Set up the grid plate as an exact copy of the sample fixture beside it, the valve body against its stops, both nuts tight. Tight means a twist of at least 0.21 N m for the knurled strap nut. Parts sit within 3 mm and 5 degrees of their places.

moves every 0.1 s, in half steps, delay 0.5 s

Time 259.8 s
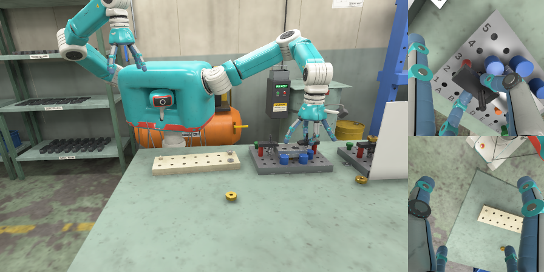C521 R433515468500600500593500464126t500427623i572500623m500572623r428500623e376493498 L585576438499600498501498400017t500516622i583500619m500485623r425500622e587503509

Lt500509500i508500494m500491500r487500493
Lt500505500r487500493
Lr486500491
Lr490500493
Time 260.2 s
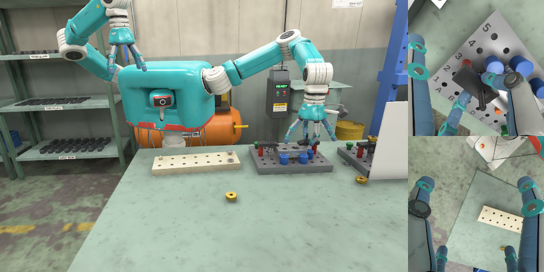C521 R433515468500600500593500464126t500427623i572500623m500572623r428500623e376493498 L585576438499600498501498400024t500520623i583500618m500482623r425500622e587503509

Li510500492
Lr496500497
Li508500493
Li503500497
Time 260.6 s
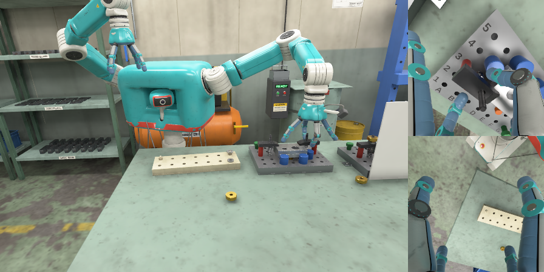C521 R433515468500600500593500464126t500427623i572500623m500572623r428500623e376493498 L585576438499600498501498400039t500527623i587500616m500474623r410500613e587503509

Li501500499r499500499
hold
hold
L500486500
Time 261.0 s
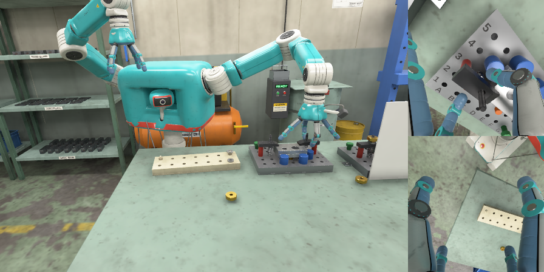C521 R433515468500600500593500464126t500427623i572500623m500572623r428500623e376493498 L585576438499600498501498400039t500527623i595500610m500474623r404500609e587503509

L500472502
L500458502
L498448502
L498442500
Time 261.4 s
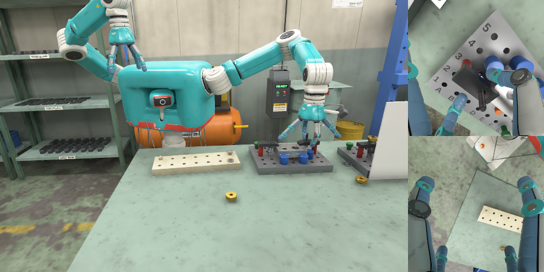C521 R433515468500600500593500464126t500427623i572500623m500572623r428500623e376493498 L585576438499600498501498400039t500527623i596500608m500474623r404500608e587503509

L494440500500502500500e502504504
L470452502502512500500
L440470506502522500500
L418486508500530500500
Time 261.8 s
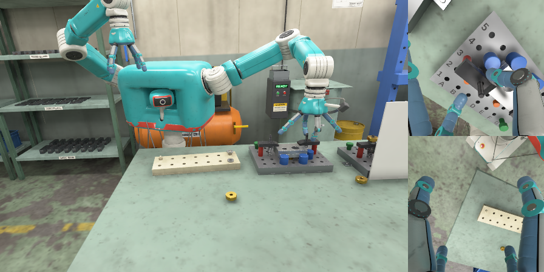C521 R433515468500600500593500464126t500427623i572500623m500572623r428500623e376493498 L585568438499600498501498400039t500527623i596500608m500474623r403500608e586502511

L408494508500534500500
L402498508500534500500
L404500508502534500500
L406500506502534500500
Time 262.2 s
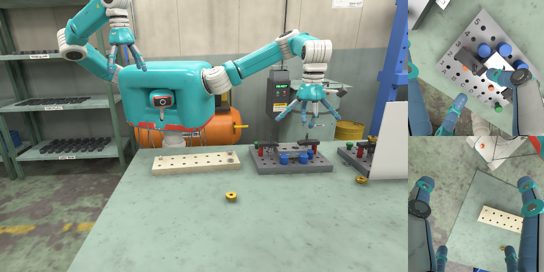C521 R433515468500600500593500464126t500427623i572500623m500572623r428500623e376493498 L576559439499600499490499400039t500527623i596500608m500474623r403500608e587502512

L406500506500534500500
L406500506500534500500
L406498508500534500500
L408500510500532500500
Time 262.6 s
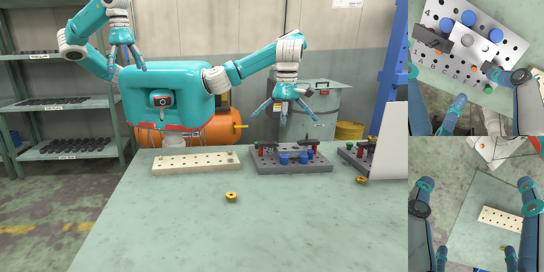C521 R433515468500600500593500464126t500427623i572500623m500572623r428500623e376493498 L555559440499600500465499406039t500527623i596500608m500474623r403500608e586503507

L412508510500532500500
L432526510502524500500
L450546508502514500500
L472556506500508500500
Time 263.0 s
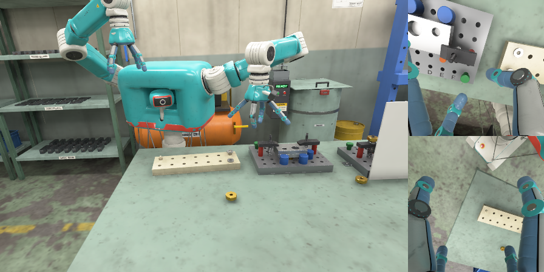C521 R433515468500600500593500464126t500427623i572500623m500572623r428500623e376493498 L537560441500600500445500417039t500527623i596500608m500474623r403500608e585506496

L488556506
L496544506
L498526502
L500510500
